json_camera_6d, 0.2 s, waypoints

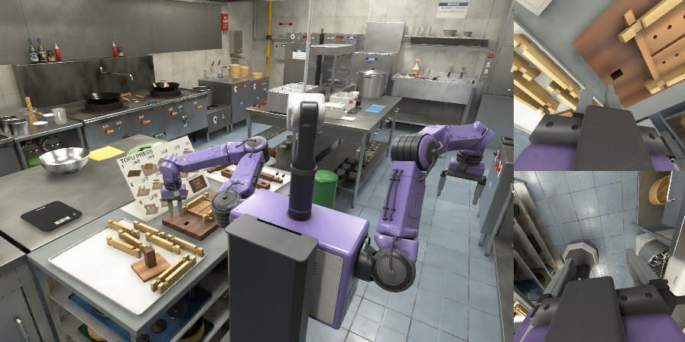R 671 83 1070, -2 91 42, 85 23 -47, 94. L -334 174 1316, -2 91 42, 98 -6 18, 24. Base. Camera 805, 2 -91 -42
{"right": {"position": [0.671, 0.083, 1.070], "rotation": [0.521, -0.346, 0.780, 0.853, 0.233, -0.467], "gripper": 0.094}, "left": {"position": [-0.334, 0.174, 1.316], "rotation": [-0.193, -0.417, 0.888, 0.981, -0.065, 0.183], "gripper": 0.024}, "base": [0.000, 0.000, 0.000]}

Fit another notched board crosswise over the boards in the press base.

{"right": {"position": [0.670, 0.083, 1.071], "rotation": [0.521, -0.346, 0.780, 0.853, 0.232, -0.467], "gripper": 0.094}, "left": {"position": [-0.372, 0.185, 1.294], "rotation": [-0.369, -0.397, 0.840, 0.929, -0.131, 0.346], "gripper": 0.024}, "base": [0.000, 0.000, 0.000]}
